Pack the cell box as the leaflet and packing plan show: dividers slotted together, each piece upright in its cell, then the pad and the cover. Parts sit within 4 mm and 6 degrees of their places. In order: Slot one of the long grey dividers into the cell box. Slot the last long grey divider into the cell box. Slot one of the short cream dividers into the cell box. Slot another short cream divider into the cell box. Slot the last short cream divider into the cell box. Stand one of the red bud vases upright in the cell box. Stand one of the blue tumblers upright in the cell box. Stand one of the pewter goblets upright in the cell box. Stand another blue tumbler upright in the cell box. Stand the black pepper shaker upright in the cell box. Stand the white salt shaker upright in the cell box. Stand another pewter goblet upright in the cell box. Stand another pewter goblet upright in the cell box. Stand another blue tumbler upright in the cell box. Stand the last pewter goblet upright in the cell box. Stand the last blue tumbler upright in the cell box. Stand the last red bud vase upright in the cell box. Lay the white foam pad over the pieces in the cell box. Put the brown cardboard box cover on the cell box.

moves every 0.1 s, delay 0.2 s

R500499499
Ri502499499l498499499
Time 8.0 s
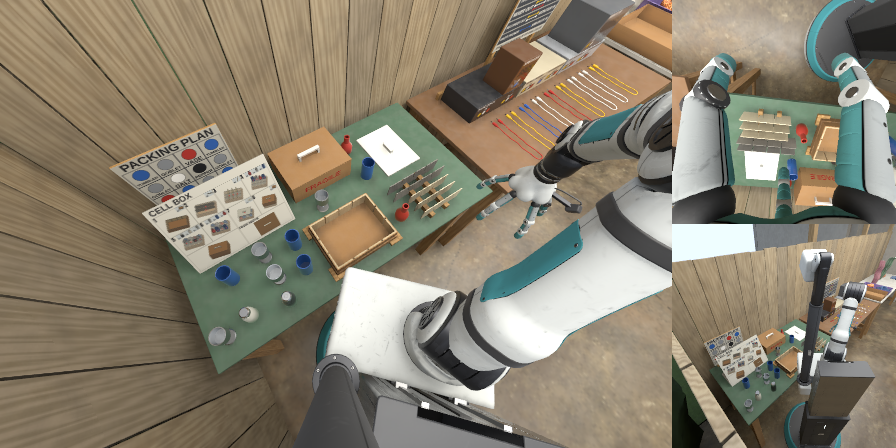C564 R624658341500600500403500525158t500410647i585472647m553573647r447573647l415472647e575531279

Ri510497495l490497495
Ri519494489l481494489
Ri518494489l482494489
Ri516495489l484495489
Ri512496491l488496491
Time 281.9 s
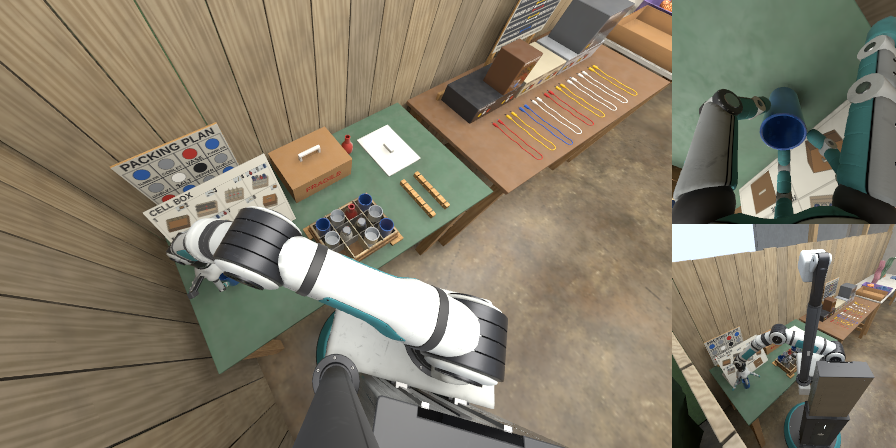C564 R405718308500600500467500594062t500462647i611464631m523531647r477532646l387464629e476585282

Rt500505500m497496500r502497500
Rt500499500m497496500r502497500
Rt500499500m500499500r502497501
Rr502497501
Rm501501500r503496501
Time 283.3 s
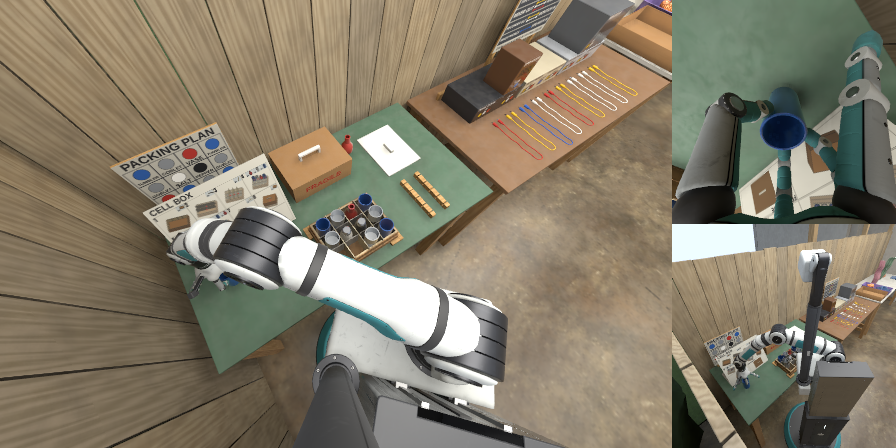C564 R405718308500600500467500594048t500467646i602467638m519526646r482525647l393465634e476585282

Ri498501501l506502504
R501492499i495502503l506502504
R501484499i494502504l507502504
R501474499l507502504
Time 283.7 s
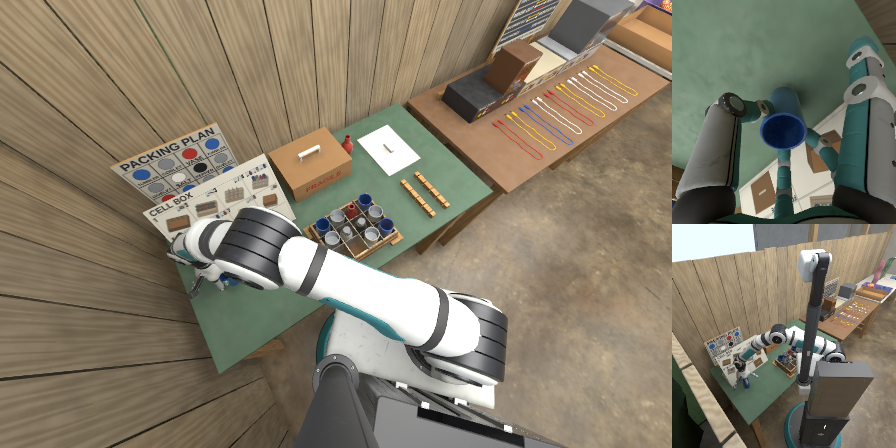C564 R405718308500600500467500594048t500467646i600468640m519526646r482525647l400467639e476585282

R501467499i496501502l506502503
R501458500i499500501l505502503
R504453503
R515456507i499500500
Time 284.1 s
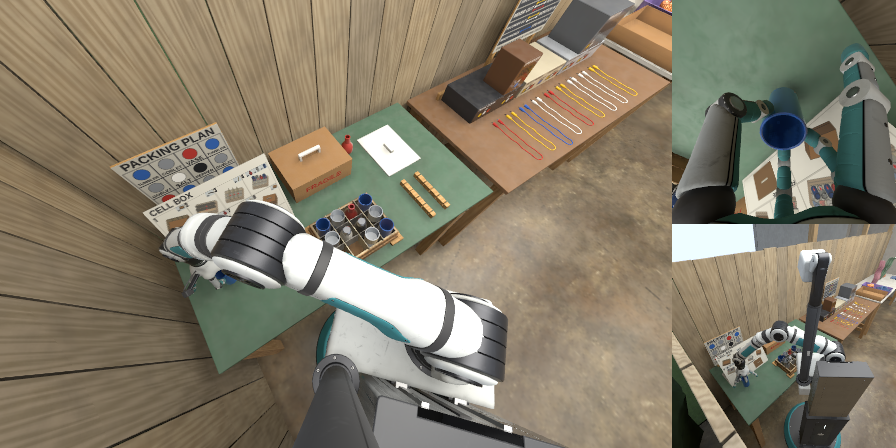C564 R405708308500600500467500594048t500467646i594470643m519526646r482525646l407470643e478578281

R529465510i502499498
R541479512
R547492513i499500500r505489496
R550499513
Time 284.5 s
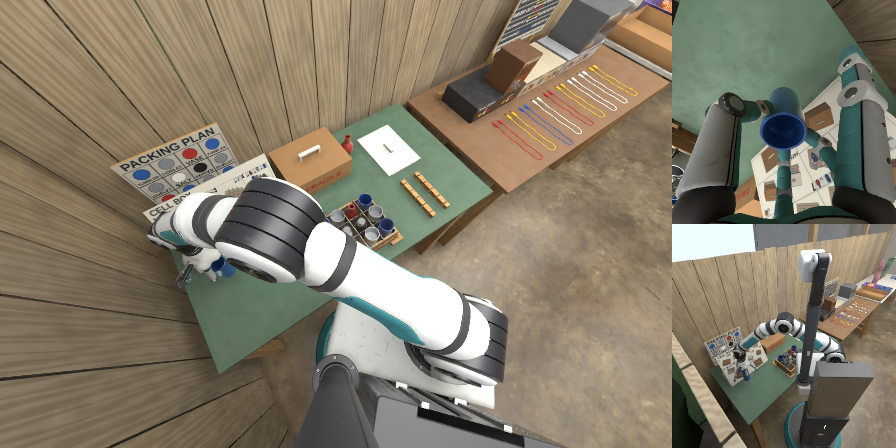C564 R412691310500600500467500594048t500467646i593470644m519526646r482525646l410471645e486564281

R550499512i496502502
R550499511i496502502r506489495
R549500511
R549500512
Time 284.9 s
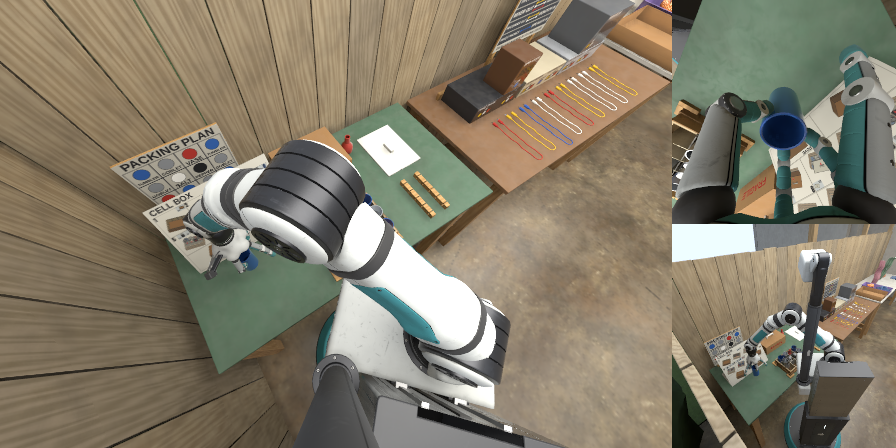C564 R432689316500600500467500594048t500467647i592470644m518526646r482525647l410471645e496554283

R550499514
R552499514
R553500514
R551500514
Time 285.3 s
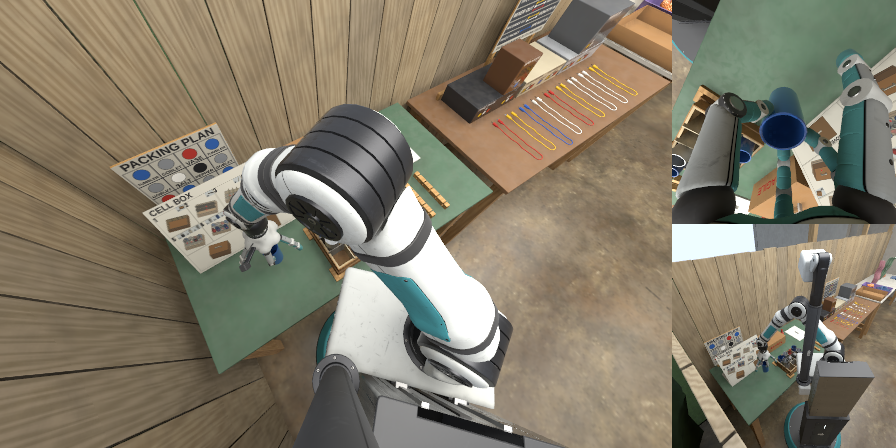C564 R453690321500600500467500594048t500467647i590471645m518526646r482525647l410471645e506547286

R550500513
R550500512
R550500512
R550500511
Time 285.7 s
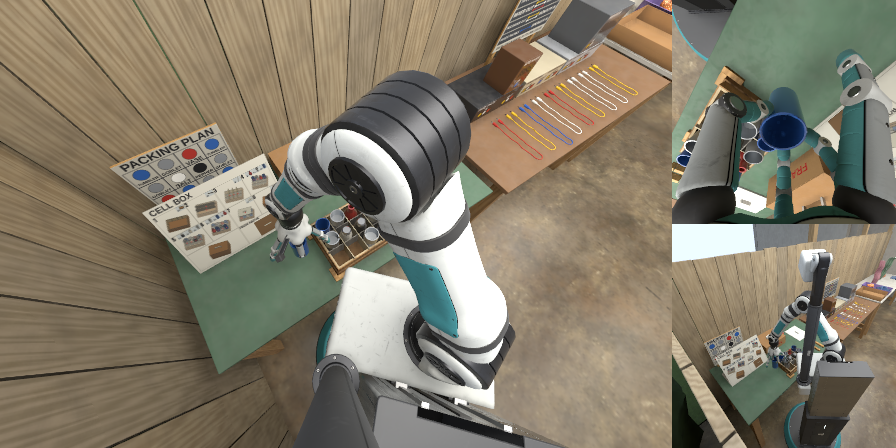C564 R475690327500600500467500594048t500467647i590471645m518526646r482525647l410471645e516542289

R550500511
R550499509
R551498508
R549499506
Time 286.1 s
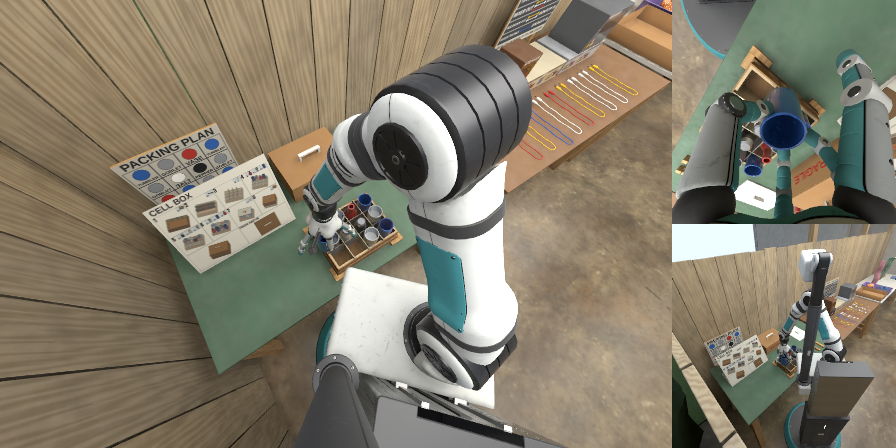C564 R496691332500600500466500594048t500467647i590471645m518526646r482525647l410471645e526539292

R545502504
R534510501500499499500
R520518500m495490496r505489496
R509518499
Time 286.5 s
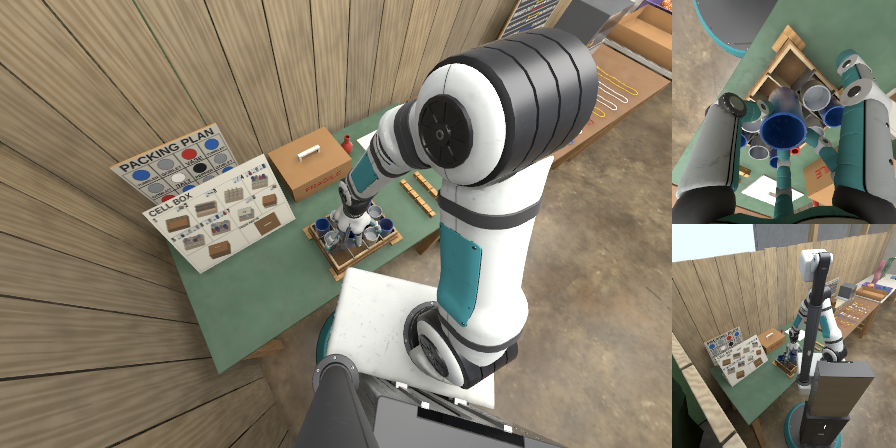C564 R516691335500600500467500594048t500467647i590471645m518526646r482525647l410471645e536537294

R503513499
R501506498
R501501498
hold
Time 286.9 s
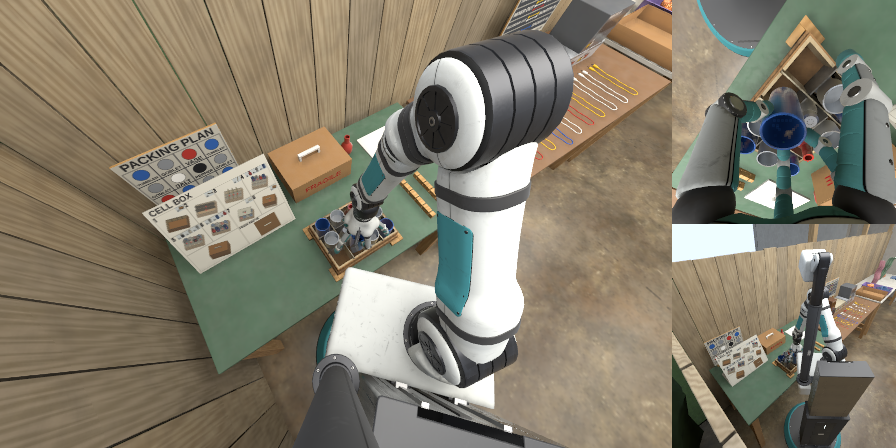C564 R522698335500600500466500594048t500467647i590471645m519525646r482525647l410471645e536541301

hold
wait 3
R500499498
hold
hold
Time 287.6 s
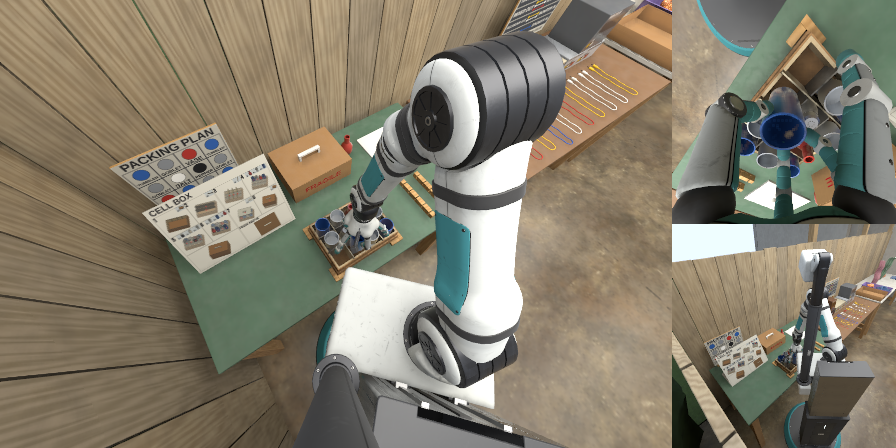C564 R522699335500600500466500594048t500467647i590471645m519525646r482525647l410471645e535541301

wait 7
R500501499
R500503499
R500504499
R500504499
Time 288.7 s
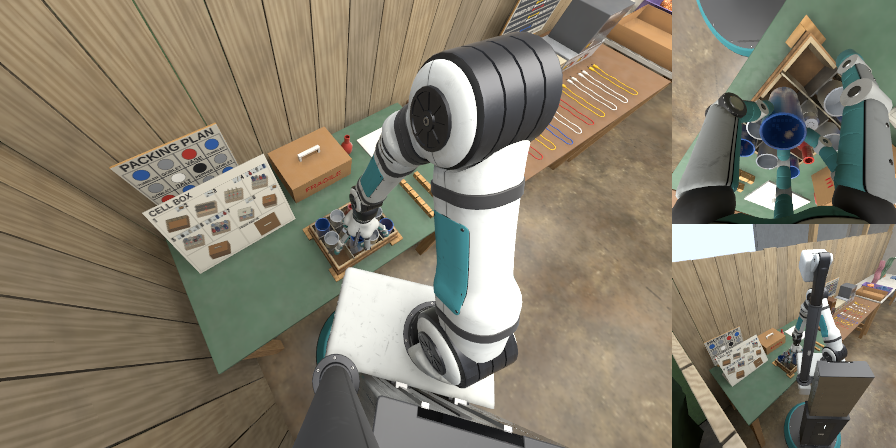C564 R522700335500600500466500594048t500467647i590471645m519525646r482525647l410471645e535541301

R501503499
R501503499
R501504499
R501505499
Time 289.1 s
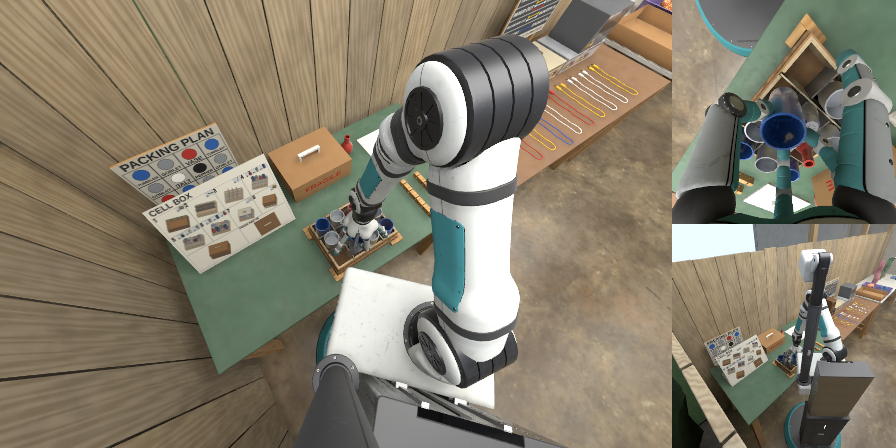C564 R522702335500600500466500594048t500467647i590471645m519525646r482525647l410471645e534543303

R501505500t500514494m496490496
R500504500
R500504499
R500504498
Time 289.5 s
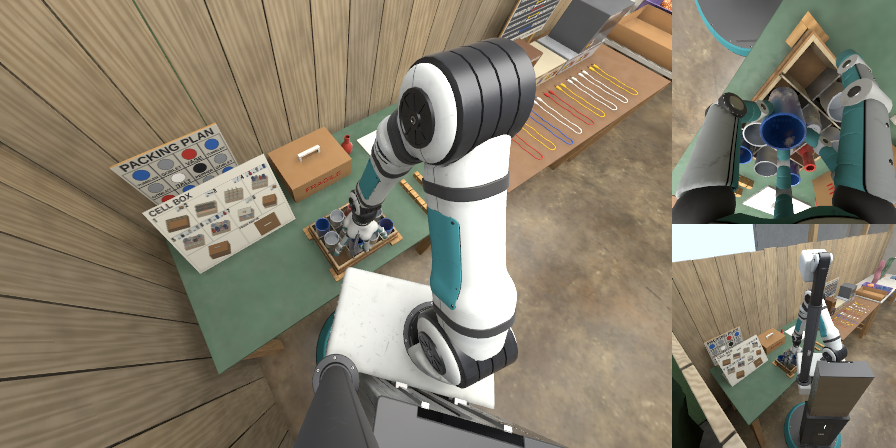C564 R522704335500600500466500594048t500467646i590471645m519525646r482525647l410471645e533545305

R500504498
R501504498
R502504498
R502505499
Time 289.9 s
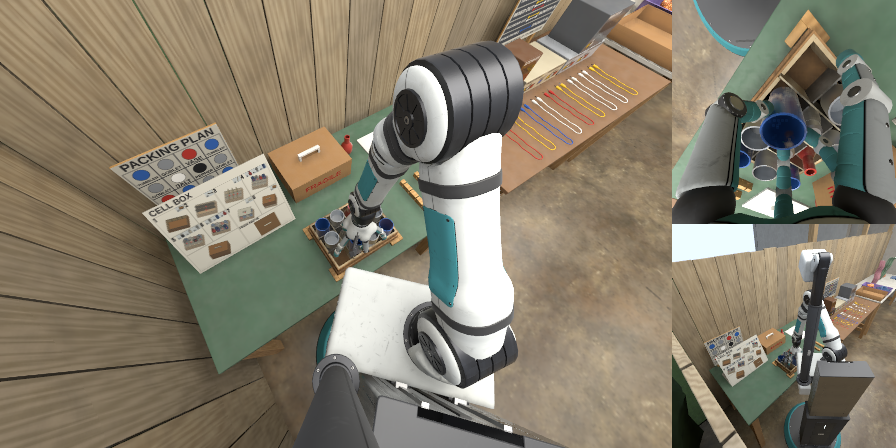C564 R521706335500600500466500594048t500467646i590471645m519525646r482525647l410471645e533546307

R501505499
R500505499
R500504499
R501504499
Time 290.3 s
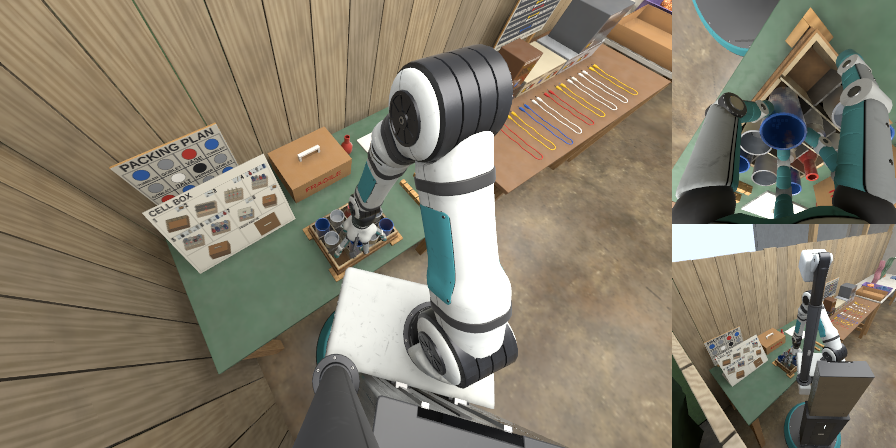C564 R522709335500600500466500594048t500467646i590471645m519525646r482525647l410471645e532548309

R500503499
R500503499
R500503499
R501504499
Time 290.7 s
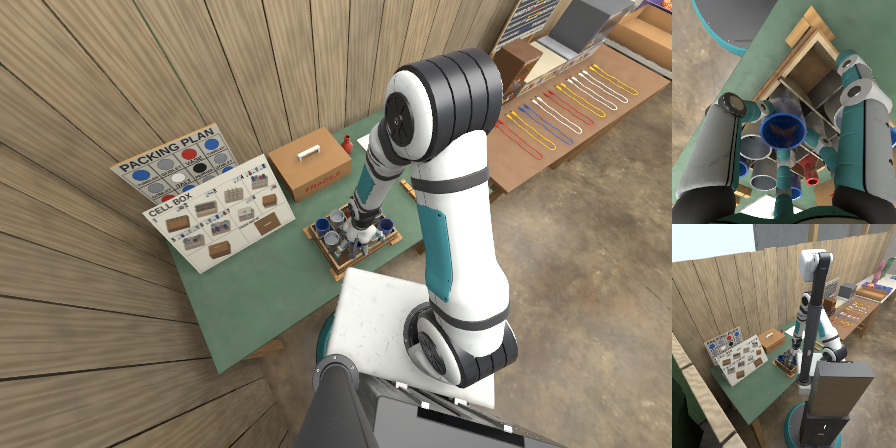C564 R521711335500600500466500594048t500467646i590471645m519525646r482525647l410471645e531550311

R501505498
R501505498
R501504498
R501504498
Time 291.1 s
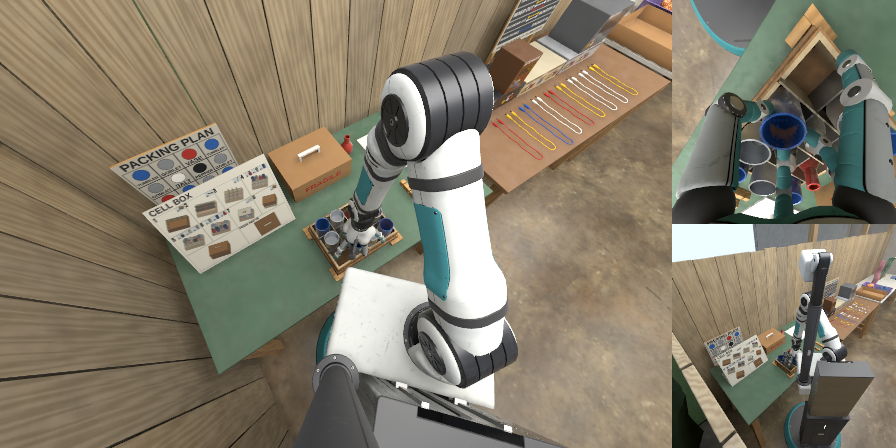C564 R521714335500600500466500594048t500467646i590471645m519525646r482525647l410471645e530552312

hold
R501501499
hold
R501500499
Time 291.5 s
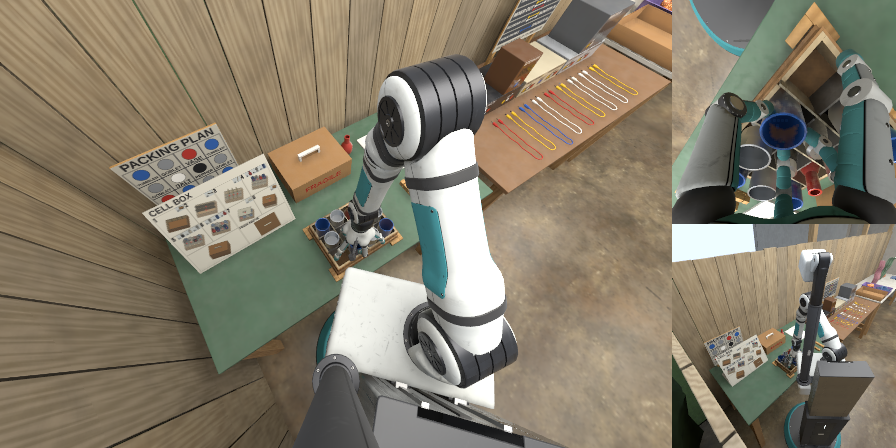C564 R521716335500600500466500594048t500467646i590471645m519525646r482525647l410471645e530553314

R501500499
hold
hold
hold
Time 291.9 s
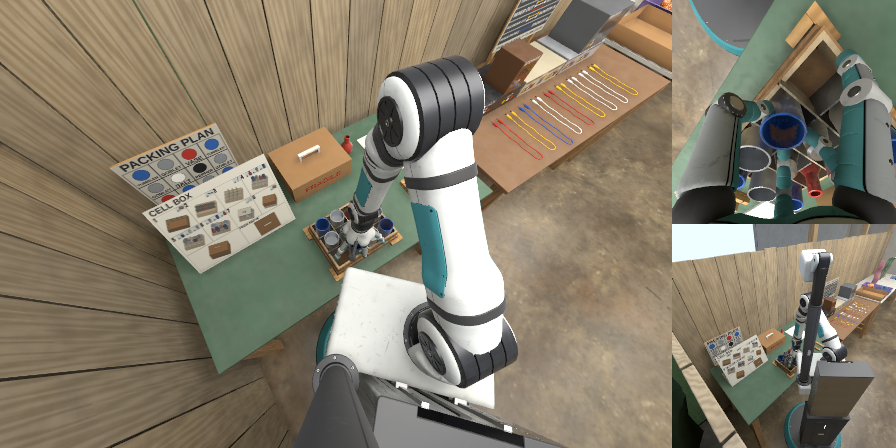C564 R522716335500600500466500594048t500467646i590471645m519525646r482525647l410471645e530554314

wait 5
R501500499
hold
R501501499
hold
R501500499
R501499499
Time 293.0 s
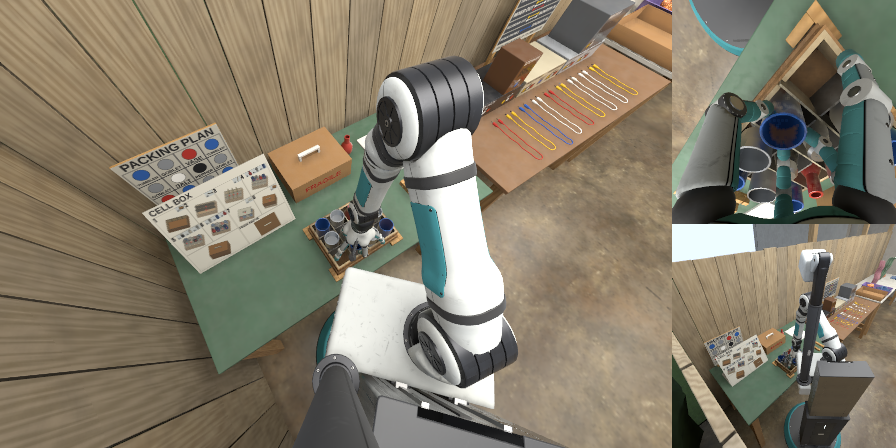C564 R522717335500600500466500594048t500467646i590471645m519525646r482525647l410471645e530554315

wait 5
Rt500510497m497493498r503492497
Rt500503499m499498499r501498499
Rt500499500m500501500r500501500
hold
Rt500499500m501501500r499500500
Rr499501500
Rt500497500m502502500r498503500
Rt500495500i509497495m503504500r496506500l491497495
Ri513496492l487496492
Rt500499500i516495490r498503500l483494489
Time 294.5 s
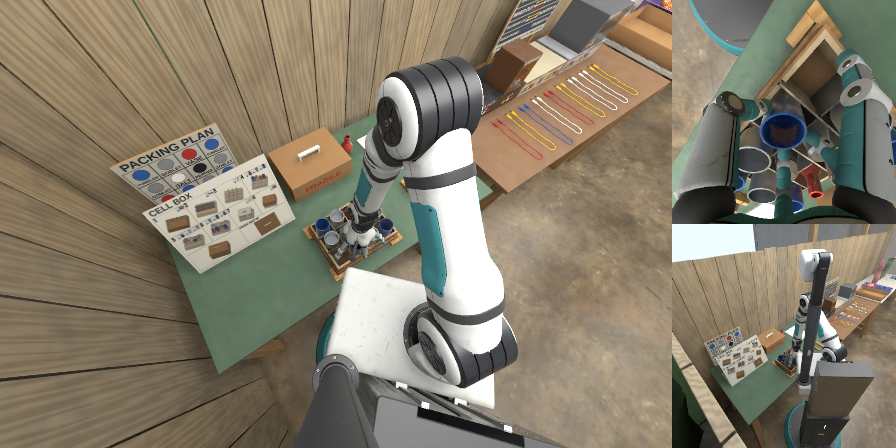C564 R522717335500600500466500594053t500464647i590471645m520527647r480527647l410471645e530554315

Ri513496491l487496491
Ri510497493l489496491
Ri507497494
hold
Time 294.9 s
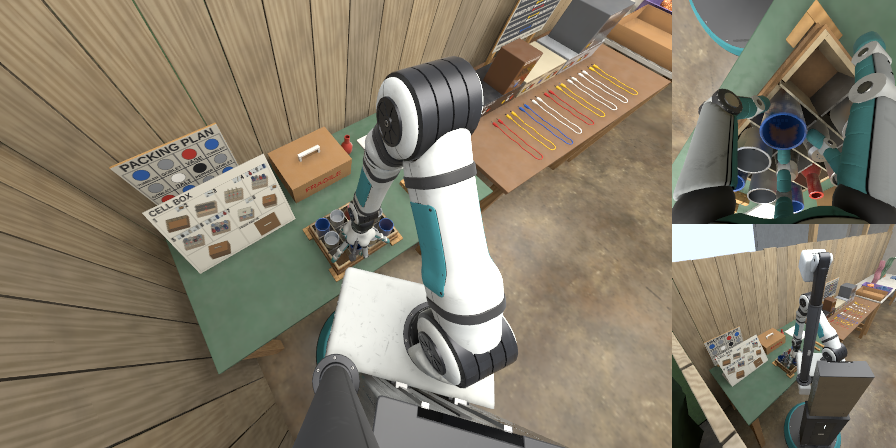C564 R522717335500600500466500594062t500460647i605466636m523531647r477531647l394466635e530555315

Ri502499498l498499498
R500498499i503499497
R500492499l499500499
R500485498t500503500i502500498m499498500r502497500
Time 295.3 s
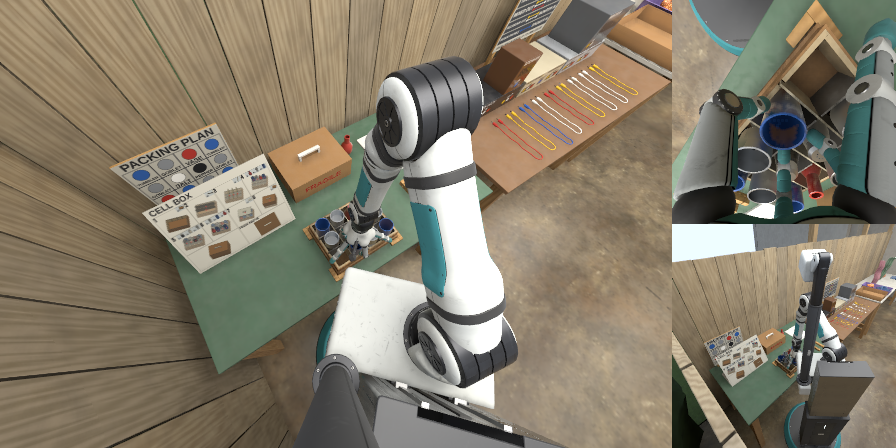C564 R522717335500600500466500594062t500461647i610464631m523531647r477531647l388463630e530555315

R501477498t500506500m496496500r504495500
R501472498t500506500m495493500
R501472500t500506500i502499498m497496500r504495500
R501475500t500506500m497496500r503495500
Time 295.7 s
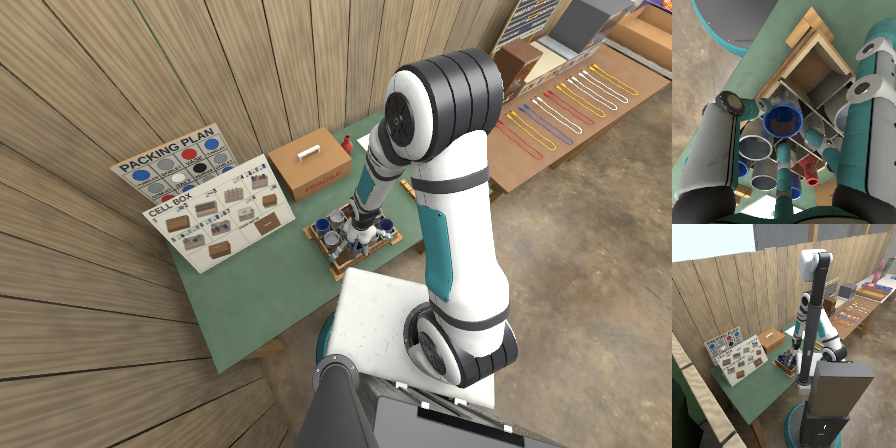C564 R522710335500600500466500594055t500465647i610464632m521529647r479528647l387463629e531550311

R501481500t500503499m499499499r502497499
R501487499t500507497i500500499m496495498r504494497l503501503
R501494498t500501500i502499498m498498500r501499500l499500500
Rt500504499i501500499m498497499r502497499l501500501
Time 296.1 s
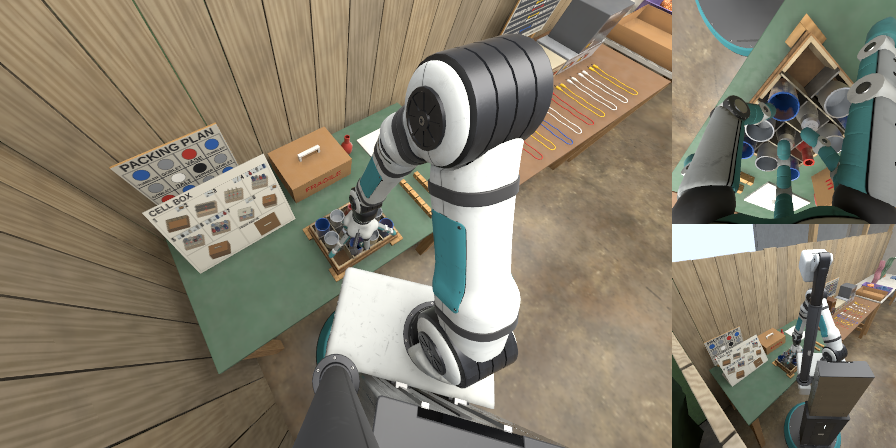C564 R522700335500600500466500594043t500471646i611464631m518524646r483524647l387463629e534542303

Rt500507498i499500500m497495498r504495498l504501503
R501499499t500500501i502499498m500499500r500499500l500500499
Rt500496501i504499496m501502501r498502501l496499496 B500500501
Rt500494502i504499496m502503502l498499498 B503497506
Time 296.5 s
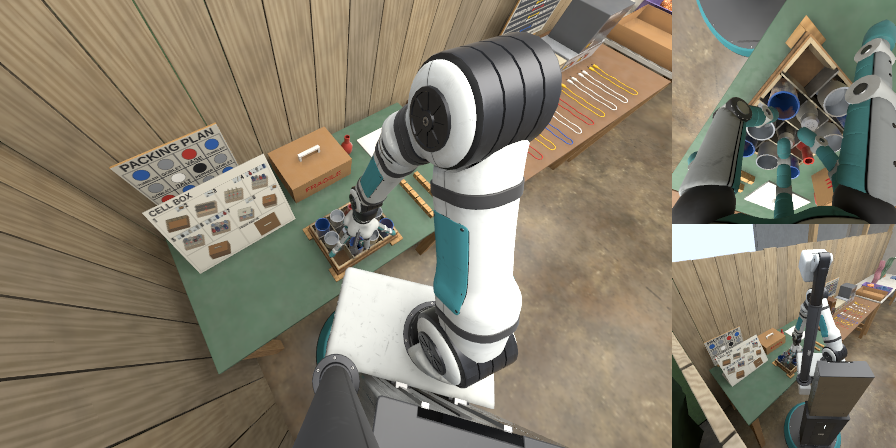C564 R522699335500600500466500594032t500477644i608465633m515520645r486519645l392465633e535541301

Rt500497501i504499496l498499498 B507492516
Ri502499498l498499498 B512486528
Ri502499498l495499495 B516481538
Ri503499498 B521477548
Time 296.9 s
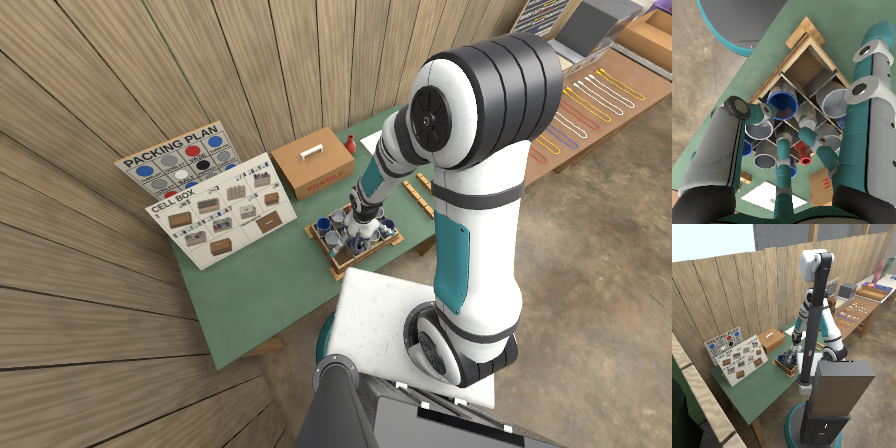C564 R522699335501600500466500594040t500472647i609465633m516522646r484522646l392465634e536541301

Ri504499496l496499496 B525473557
Ri503499497l498499498 B528470564
B530468570
B533466575
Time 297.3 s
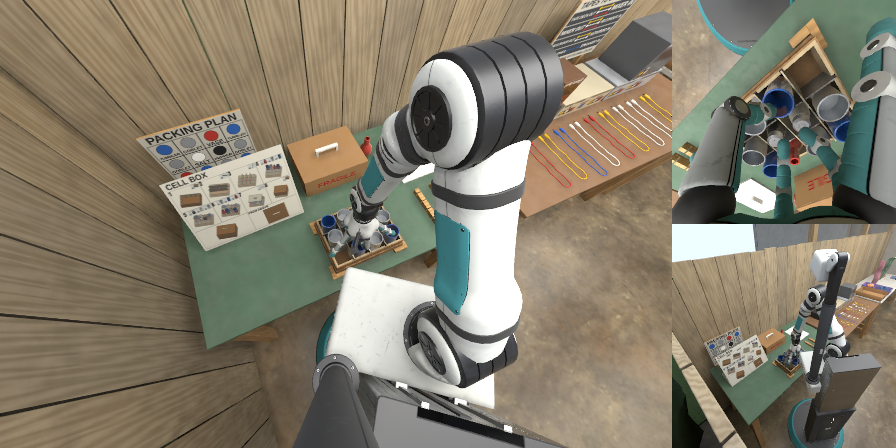C564 R522699335500600500466500594040t500472647i611464630m516522646r484522646l392465633e535541301

B535464578
Rl496499496 B535463579
B535464579
Rl497499498 B534465578
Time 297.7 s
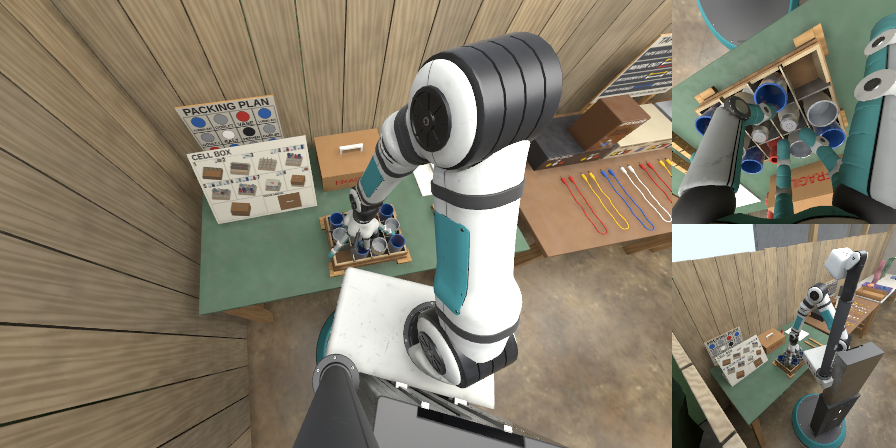C564 R522699335500600500466500594040t500472647i613463629m516522646r484522646l392465634e534541301

B533466574
Rl496499496 B530468569
B527471562
B523474555
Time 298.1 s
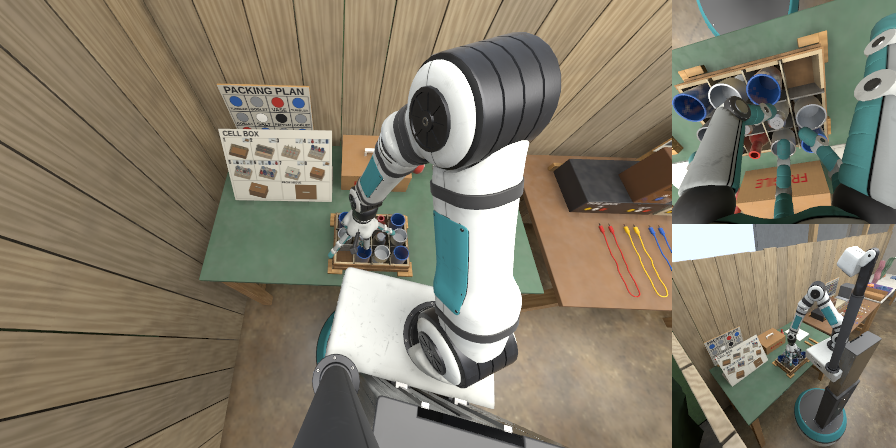C564 R521699335500600500466500594040t500472647i613463629m516522646r484522646l390464632e534541301

B519478546
B515483536
B511488525
B506493514
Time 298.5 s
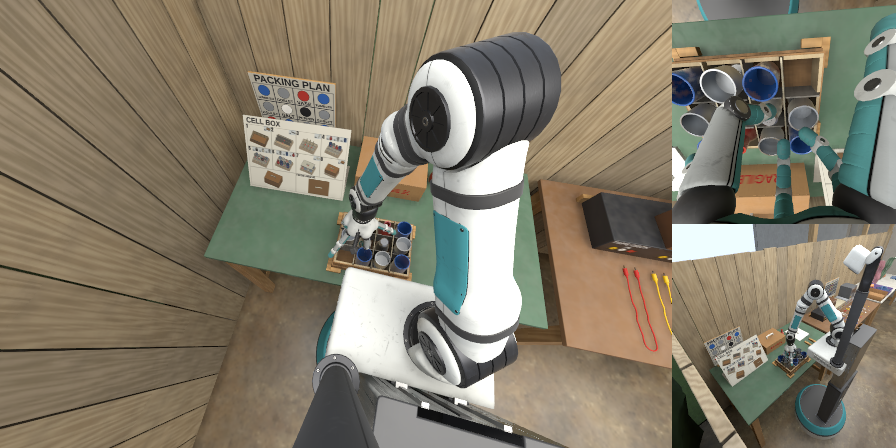C564 R521699335500600500466500594040t500472647i613463629m516522646r484522646l388464630e534541301

hold
hold
hold
hold
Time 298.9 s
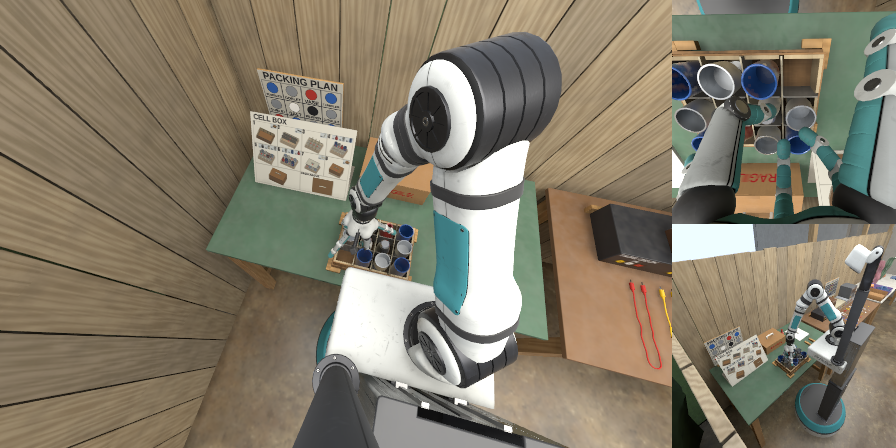C564 R521699335500600500466500594040t500472647i613463629m516522646r483522646l388464630e534541301

hold
hold
hold
hold
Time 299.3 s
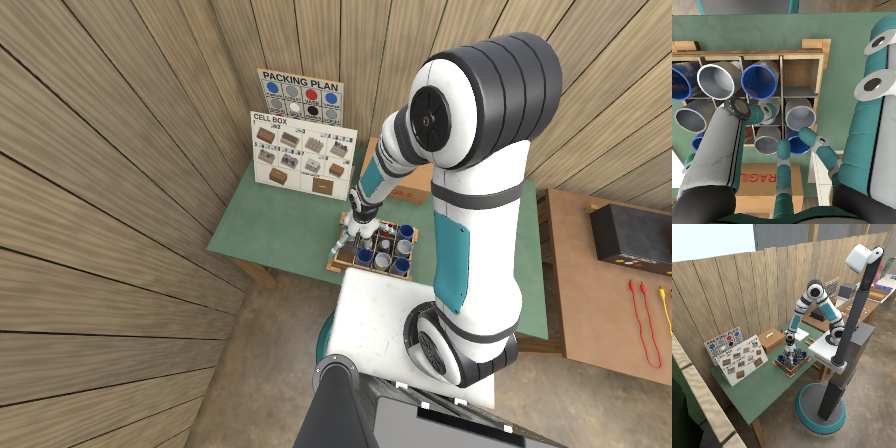C564 R522699335500600500466500594040t500472647i613463629m516522646r483522646l388464630e535541301

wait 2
R507499503500499500500t500501500
R514499508500498500500t500505498i498501502m498497499r502498499l501500501
R520499514500498500500t500501500i501500500m499499500r501500500l499500500
R525500518500497500500
R532501524500496500500i501500499
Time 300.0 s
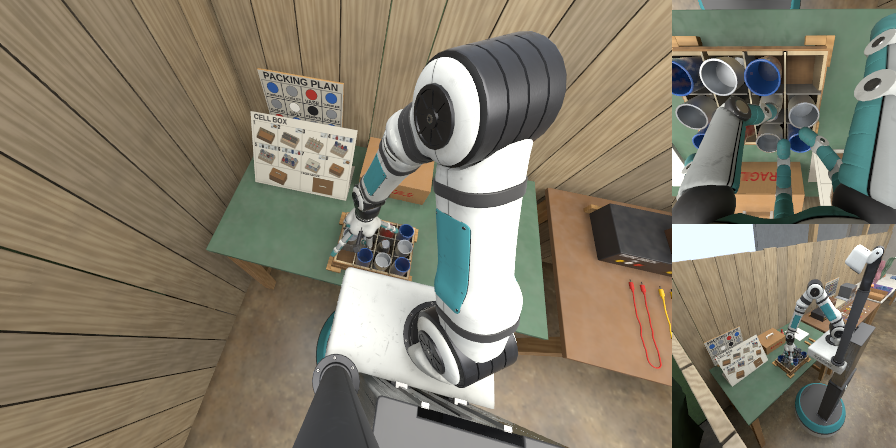C564 R524699337500600500464500593039t500473646i612463629m516522646r484522646l388464630e537541302

R538500529501495500500
R540499532501495500500l499499499
R539499532500495500500i502499498
R540500532500495499500
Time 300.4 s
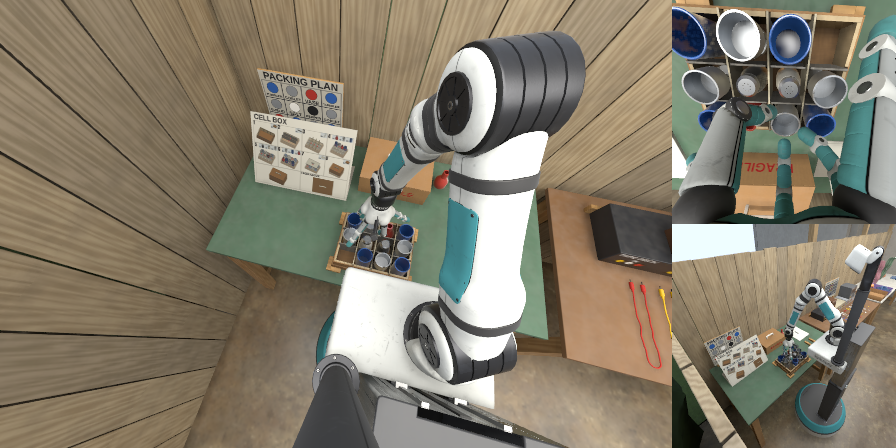C564 R537700347500600500459500591038t500473647i612464630m516521646r485522646l388464631e545543307

R541500531501495499500
R541500532501495499500i501500499
R541500532500495500500
R542499532500494500500
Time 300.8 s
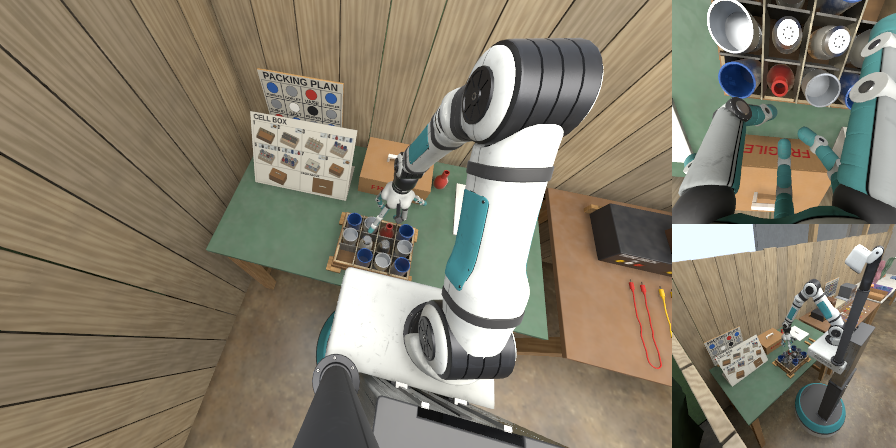C564 R554700361500600500452500588038t500473647i613463629m516521646r485522646l387463629e554547313

R542498533501495499500i501499499
R541497532501495499500
R540497531501495500500
R539498531501495500500i501500499
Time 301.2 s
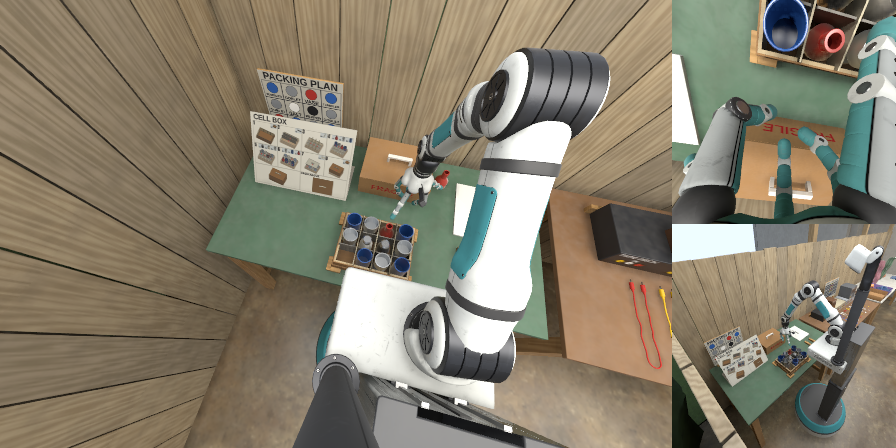C564 R572700376500600500445500584038t500473647i612464631m516521646r485522646l387463629e564554318

R539499531501495499500
R539500532500495499500
R539500532500495500500
R541500532501495500500
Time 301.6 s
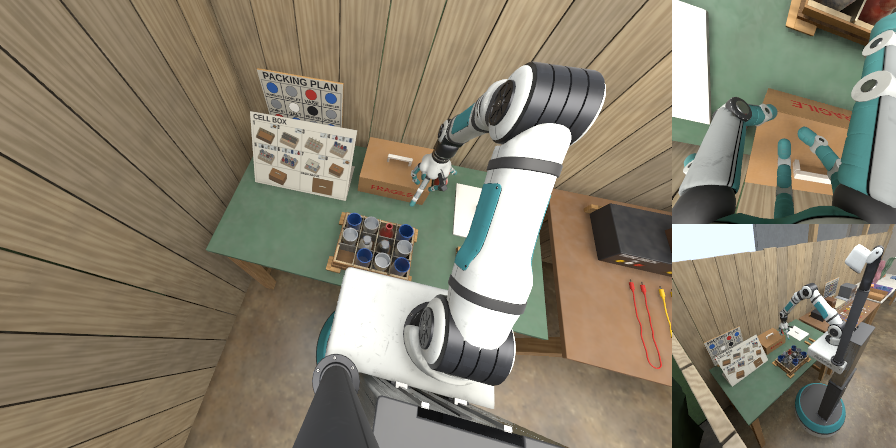C564 R589699390500600500439500579038t500473647i613463629m516521646r485522646l387463629e572561323

R543499531501495500500
R541501529501494499500
R536505526501495499500
R525513518501497500500
